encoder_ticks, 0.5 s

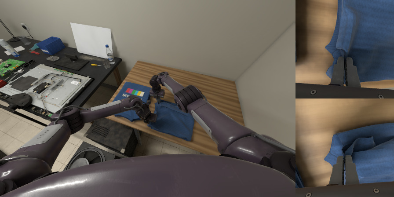R joints 62 -5 -27 6 -52 -72 90, 592 -141 45, -17 -19 -97, -42 -88 24, 3. L joints 54 17 -88 84 -56 -27 118, 423 -65 43, 9 -31 -95, -41 -88 25, 3. Torso joints 838. Base. Head -5 54. Camera 130 -6 739, 58 -5 -81, -9 -100 0
2754,1993,1736,2118,1455,1228,3076,3,2667,2242,1049,3004,1413,1736,3394,3,838,0,0,2048,1990,2663

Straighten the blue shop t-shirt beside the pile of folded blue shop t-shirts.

2716,2020,1743,2183,1418,1211,3107,4,2661,2221,1043,2989,1420,1728,3396,4,838,0,0,2048,1991,2662
